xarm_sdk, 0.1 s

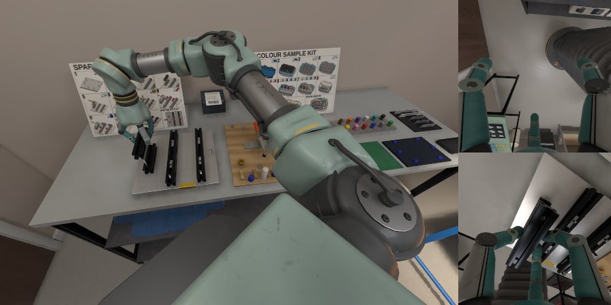R 599 -126 126, 1 6 -100, -57 -82 -6, 27, tips 0 -29 147, 15 11 143, -11 11 144. L 307 334 323, 0 0 -100, 0 -100 0, 142, tips 0 82 147, 71 -41 147, -71 -41 147. Base. Head -43 49. Camera 83 -52 551, 48 -45 -75, -68 -74 0
right.set_servo_cartesian([598.6, -126.2, 126.0, -176.8, 1.4, -34.9])
right.set_gripper_position(159)
right.move_thumb(0.0, -29.2, 147.0)
right.move_index(15.2, 10.9, 143.3)
right.move_middle(-11.2, 11.2, 143.9)
left.set_servo_cartesian([307.0, 333.5, 323.1, 179.9, 0.0, 0.1])
left.set_gripper_position(850)
left.move_thumb(0.0, 82.0, 146.6)
left.move_index(71.1, -41.0, 146.5)
left.move_middle(-71.1, -41.0, 146.5)
base.move(0.0, 0.0, 0.0)
head.move(-42.6, 48.8)

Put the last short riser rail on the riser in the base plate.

right.set_servo_cartesian([599.3, -127.3, 124.8, -176.8, 1.9, -34.9])
right.set_gripper_position(67)
right.move_thumb(0.0, -10.1, 139.1)
right.move_index(16.8, 1.2, 142.1)
right.move_middle(-12.2, -1.8, 141.0)
left.set_servo_cartesian([307.2, 333.6, 323.1, 179.9, 0.0, 0.1])
base.move(0.0, 0.1, 0.0)
